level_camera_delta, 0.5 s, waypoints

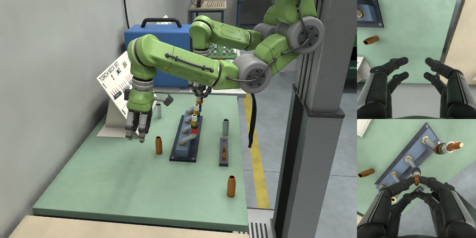R 79 467 1145, 0 100 0, 78 0 63, 6, tips 18 -10 146, 18 12 146, -18 7 146, -18 -3 146. L -134 453 808, -16 99 3, -14 0 -99, 34, tips 18 25 147, 18 -25 146, -18 -25 146, -18 25 146. Base. Camera 652, -1 45 89, 100 3 0

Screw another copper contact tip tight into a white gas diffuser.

R492500498500559500494t500516492i500476488m500477487r500524487 L500500500t500500500i500500500m500501500r500499500 B500500500
